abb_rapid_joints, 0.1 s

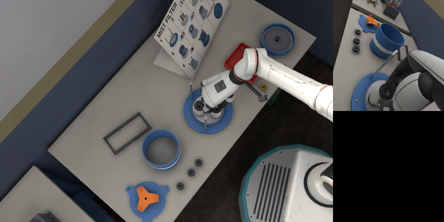R joints 34 8 112 26 66 -114, 538 -158 965, 0 0 -100, 79 62 0, 20, tips 22 39 176, 22 96 178, 9 64 89, -15 61 79, -31 60 72. Torso joints 461. Camera 474 298 2308, 18 -27 -95, -95 -29 -9
MoveAbsJ [33.8,7.9,112.0,26.1,65.5,-113.8], vmax, fine, tool0;
g_MoveTo 19.6;
Set_thumb [21.8,39.1,175.9];
Set_index [21.6,95.8,177.6];
Set_middle [8.9,64.2,89.0];
Set_ring [-14.6,60.9,79.3];
Set_little [-31.0,59.5,72.0];
Set_torso [460.8];

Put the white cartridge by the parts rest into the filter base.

MoveAbsJ [33.8,7.8,111.9,25.8,65.6,-113.6], vmax, fine, tool0;
g_MoveTo 5.3;
Set_thumb [22.4,44.6,174.9];
Set_index [22.6,89.8,176.6];
Set_middle [8.9,64.3,88.9];
Set_ring [-15.0,61.5,79.0];
Set_little [-30.0,58.8,72.8];
